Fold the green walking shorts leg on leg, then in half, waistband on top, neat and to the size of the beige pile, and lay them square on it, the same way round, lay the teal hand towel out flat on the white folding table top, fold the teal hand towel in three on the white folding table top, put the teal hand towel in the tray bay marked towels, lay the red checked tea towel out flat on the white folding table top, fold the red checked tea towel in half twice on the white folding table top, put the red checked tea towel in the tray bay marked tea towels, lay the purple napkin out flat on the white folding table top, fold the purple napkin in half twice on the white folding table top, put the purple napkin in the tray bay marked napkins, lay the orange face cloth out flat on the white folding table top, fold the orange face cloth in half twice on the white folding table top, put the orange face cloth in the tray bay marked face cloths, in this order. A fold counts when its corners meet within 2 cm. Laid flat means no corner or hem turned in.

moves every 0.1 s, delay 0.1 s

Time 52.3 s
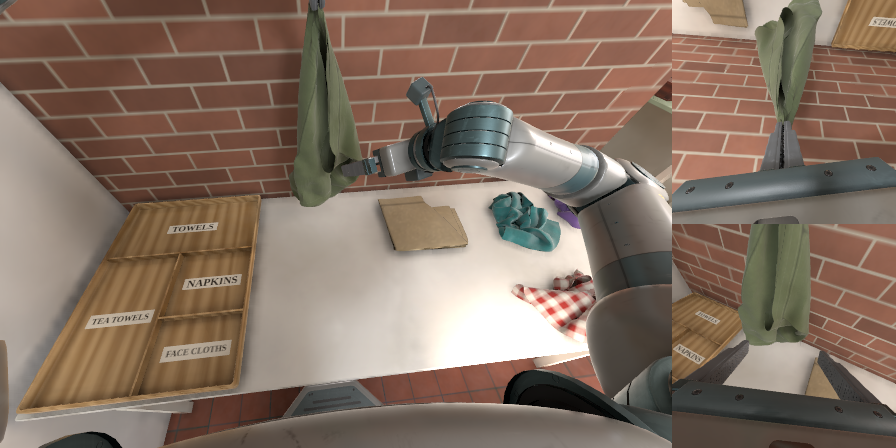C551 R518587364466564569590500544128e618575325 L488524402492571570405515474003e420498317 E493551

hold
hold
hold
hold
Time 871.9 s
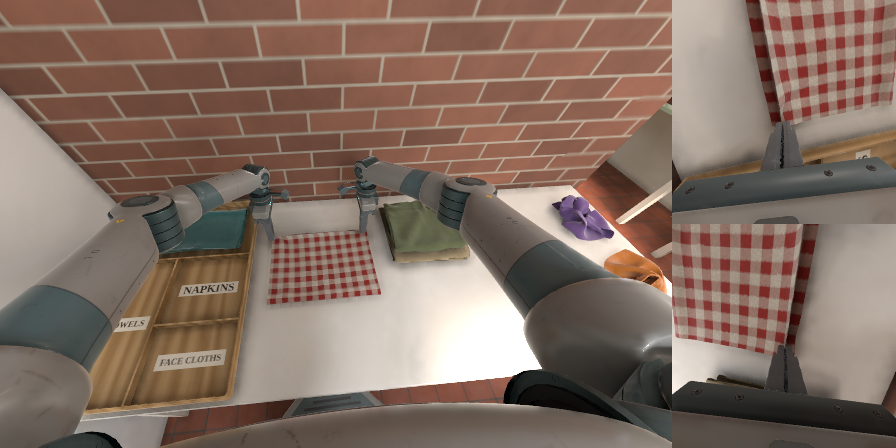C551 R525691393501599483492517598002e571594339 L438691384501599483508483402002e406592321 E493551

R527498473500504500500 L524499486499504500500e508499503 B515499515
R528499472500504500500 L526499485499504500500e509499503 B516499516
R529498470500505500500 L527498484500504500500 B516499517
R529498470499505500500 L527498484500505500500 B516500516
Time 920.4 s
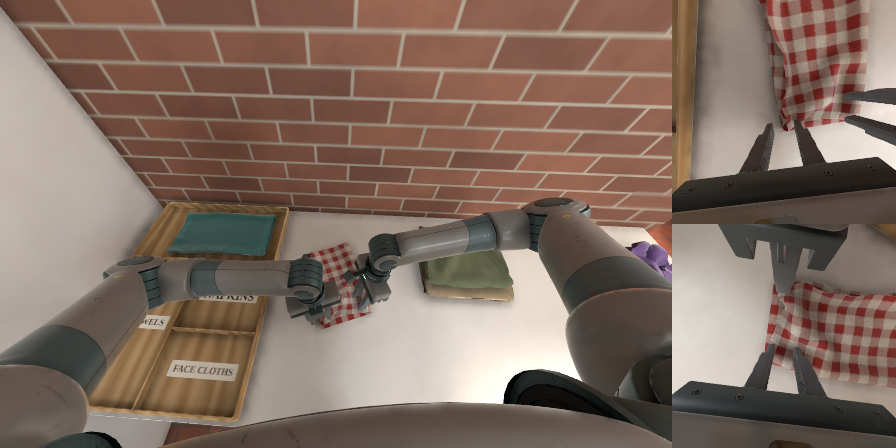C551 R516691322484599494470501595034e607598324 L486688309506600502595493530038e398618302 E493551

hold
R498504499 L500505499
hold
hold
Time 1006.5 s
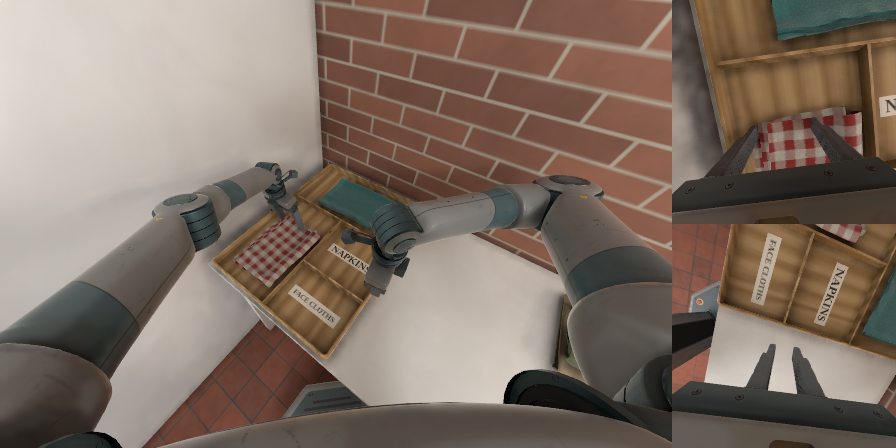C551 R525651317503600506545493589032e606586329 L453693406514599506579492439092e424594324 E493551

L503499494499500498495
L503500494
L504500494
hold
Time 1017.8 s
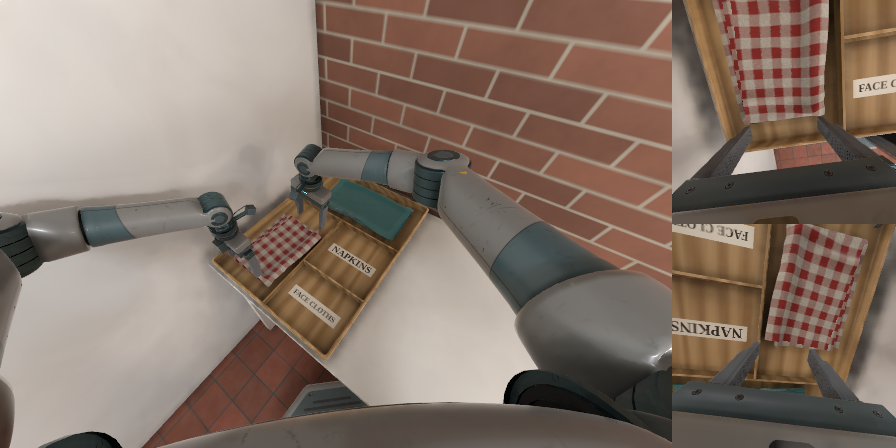C551 R474671391492600506420490560090e551582343 L422681351500600500580500440121e363579298 E493551

R484534500 L504524502
R486531501 L504523502
R491527501 L502521501
R495521501 L502518500
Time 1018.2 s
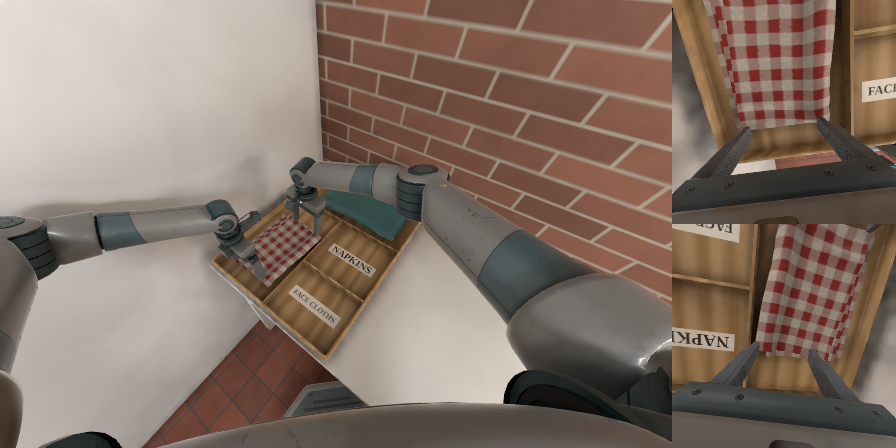C551 R469683392492599506420490560090e541590339 L423690352500600500580500440121e367584300 E493551

R498517500 L502515499
R499513500 L502513499
R500512499 L501510498
R500513498 L501506498
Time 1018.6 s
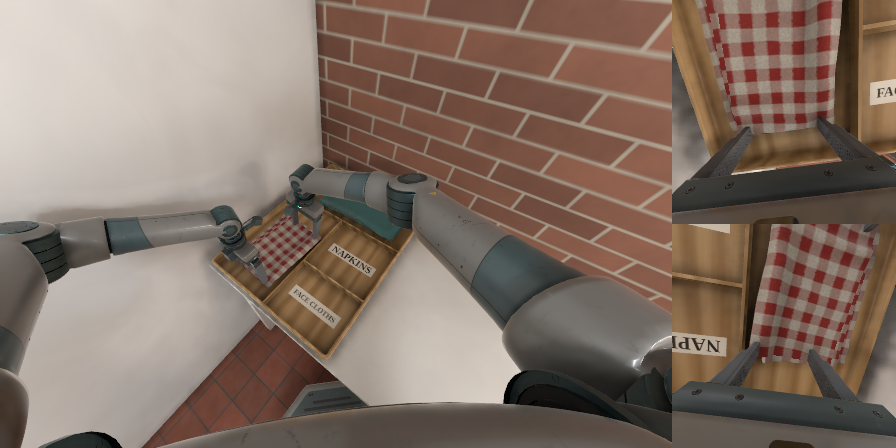C551 R468688392492599506420490560090e538592338 L424694352500600500580500440121e368587300 E493551

R501514498
R502514499 L501506498499500501500
R503510501
R503505501
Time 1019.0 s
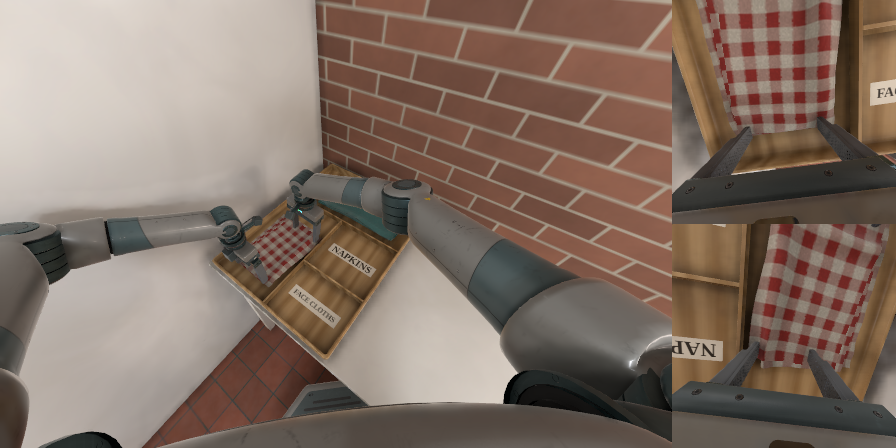C551 R468693392492599506420490560090e535596336 L424694353500600500580500440121e368587301 E493551

R503502503
R504501505
R504501508
R505501510
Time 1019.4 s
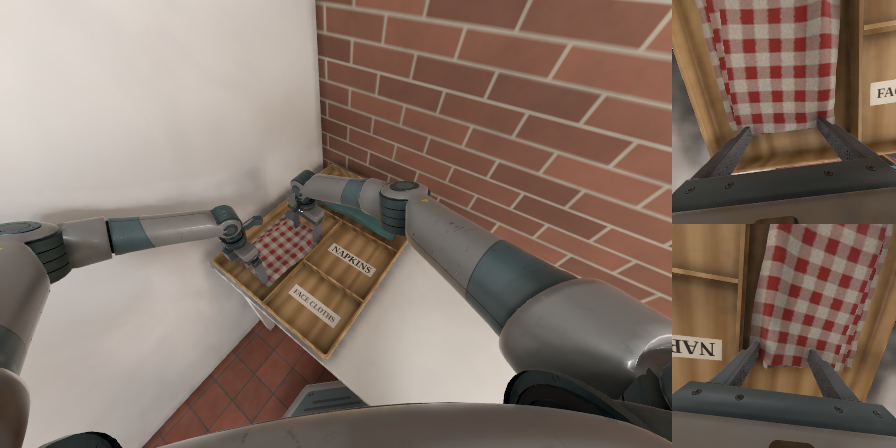C551 R469693394492599506420490560090e534596336 L424694353500600500580500440121e369587301 E493551

R505501510
R505501508
R504501506
hold
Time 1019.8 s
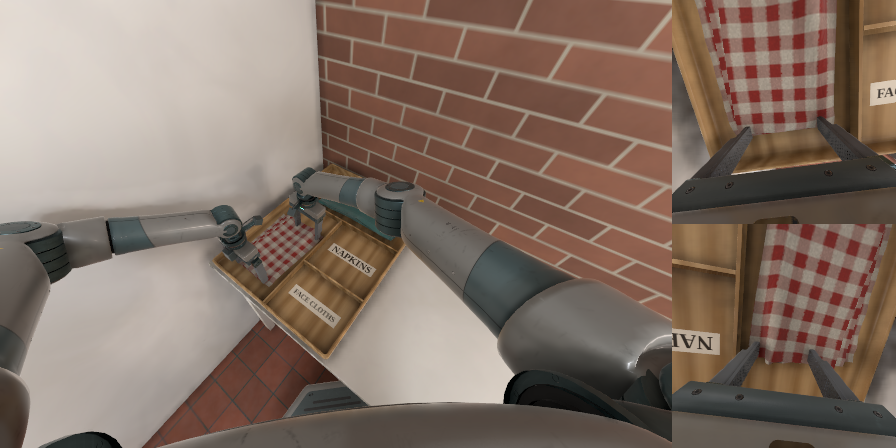C551 R470693396492600505420490560090e531595336 L424694353500600500580500440121e369587301 E493551

hold
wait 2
R502496501
R502491501
R502485501
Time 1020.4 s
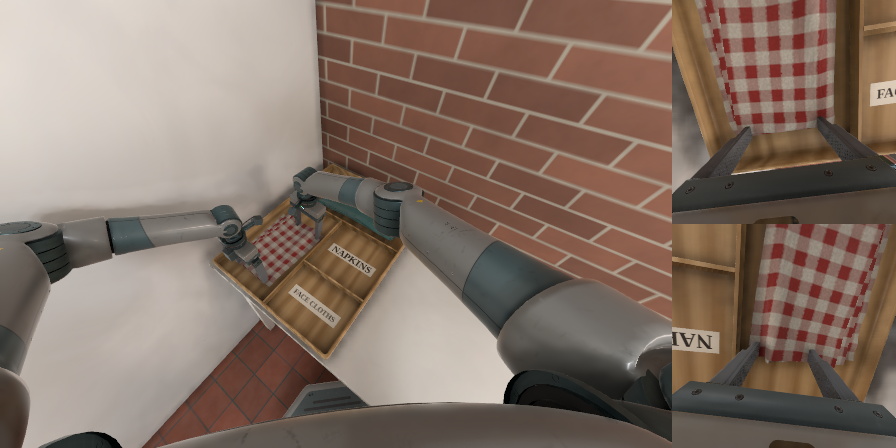C551 R470693397492600505421490560090e531595336 L424694353500600500580500440121e369587301 E493551

R499481501501500501481
R492481504504502504500e509490506
R483483509506504508472e507492505
R470486516509506511500
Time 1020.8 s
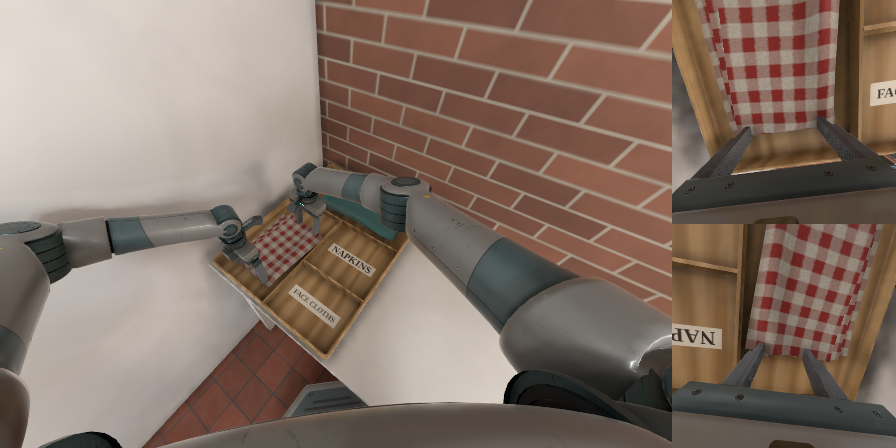C551 R469688397491599507421488560071e535593337 L424694353500600500580500440121e368587301 E493551

R460489522510506513481
R455493525512507514500
R456497527513507515482
R460502527515507516500
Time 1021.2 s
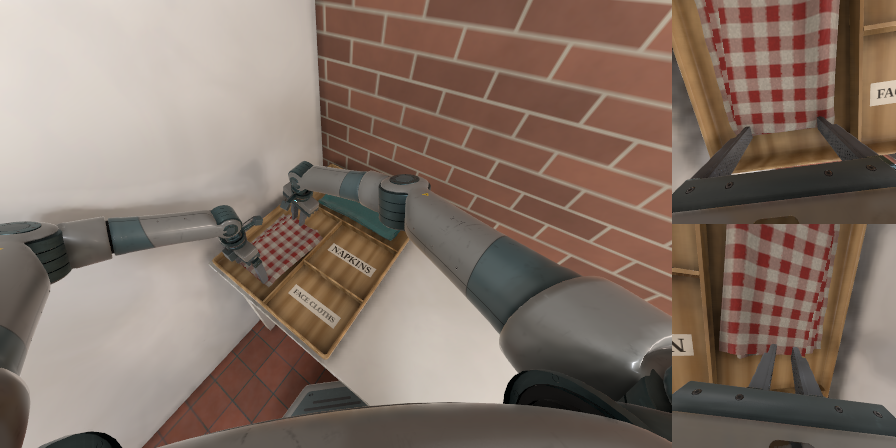C551 R458685404479596518427473563028e532592337 L424694353500600500580500440121e368587301 E493551

R465506526516507516491
R472509521514506515500
R479509515512505512500
R487505509508504508500
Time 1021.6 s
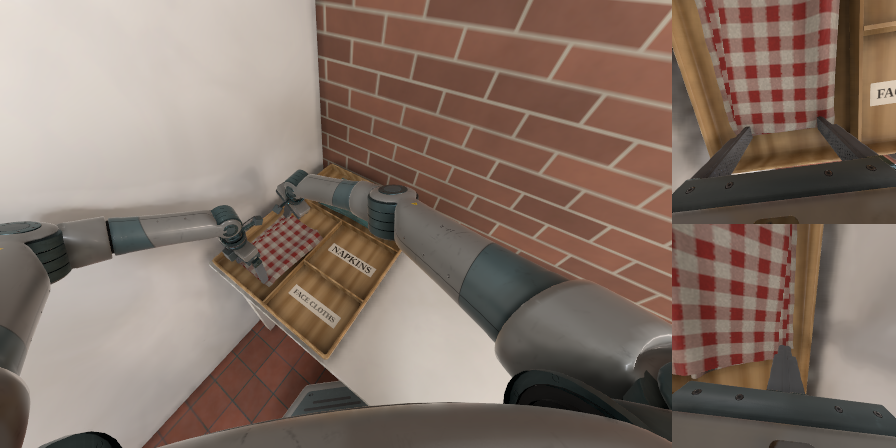C551 R447686412466588534438452562000e527597334 L424694353500600500580500440121e369587301 E493551

hold
hold
R501500500501500501500
hold
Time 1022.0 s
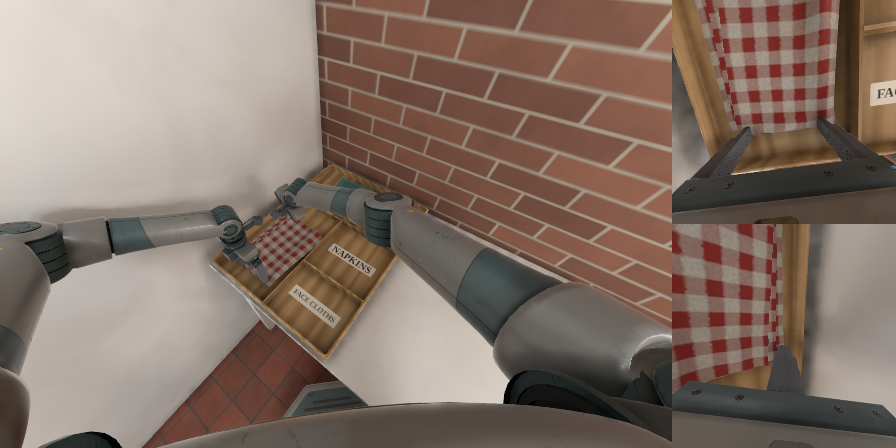C551 R443688414462583541443444561000e526600332 L424694353500600500580500440121e369587301 E493551

hold
hold
L500505497
R501498498
Re502502503 Le501505502
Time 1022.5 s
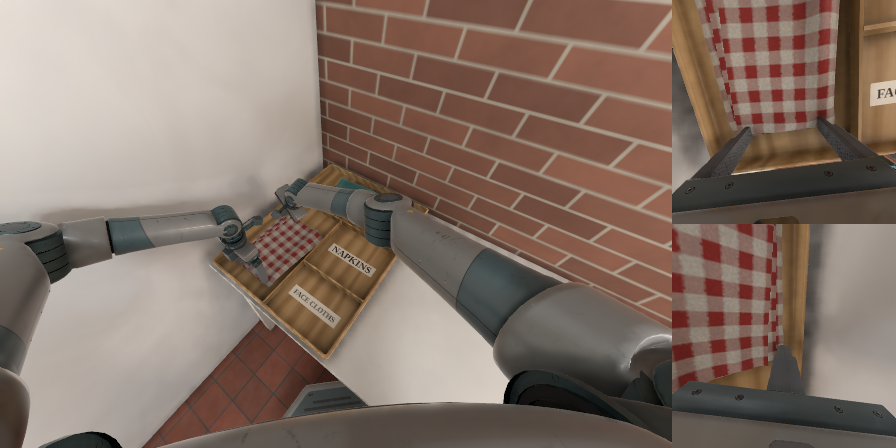C551 R443688415461583541443444560000e526600332 L424694353500600500580500440121e369587301 E493551

Re507504506 Le499508502
R502498499e510508509 Le498511501
Re511510509 Le497513501
Re511511509 Le497515501
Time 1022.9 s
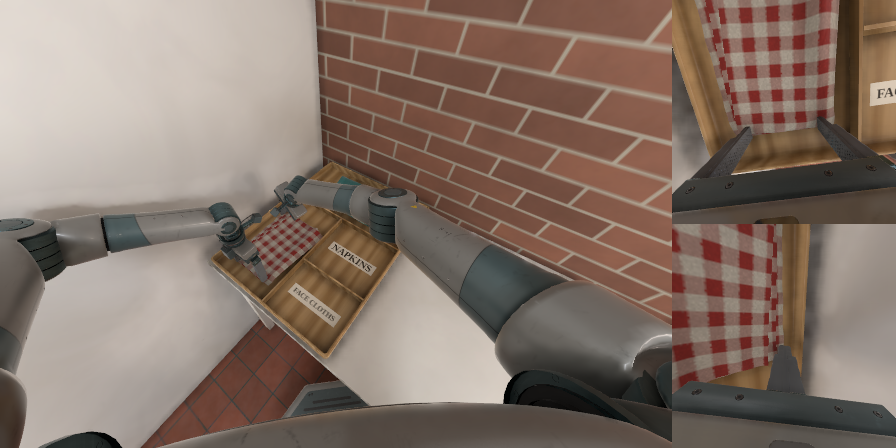C551 R443684414461583541444444560000e528597333 L424690353500600500580500440121e368584301 E493551

Re511512509 Le497515501
Re509512508 Le497515501
R501500498e507511506 Le498514501
Re504509504 Le499512501
